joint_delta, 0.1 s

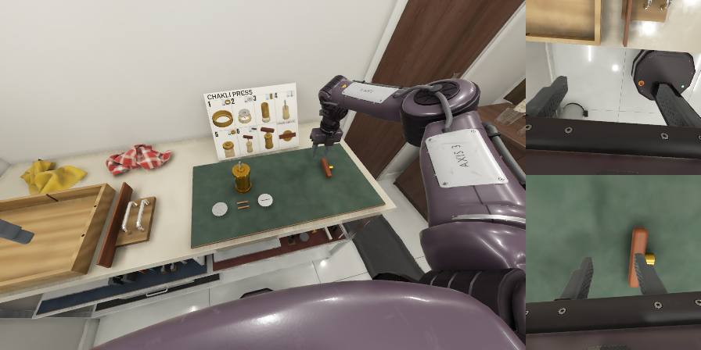R joints 100 32 -130 50 -68 29 113, 620 -372 97, 0 1 -100, -4 -100 -1, 50. L joints 16 123 -12 112 -83 31 106, 341 472 292, 0 0 -100, 0 -100 0, 110. Torso joints 802. Base. Head -12 51. Camera 130 -15 630, 61 -13 -78, -21 -98 0

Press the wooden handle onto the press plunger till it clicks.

R444481510389496515433500 L499504493503510501503500 T503 B500500500 E501500
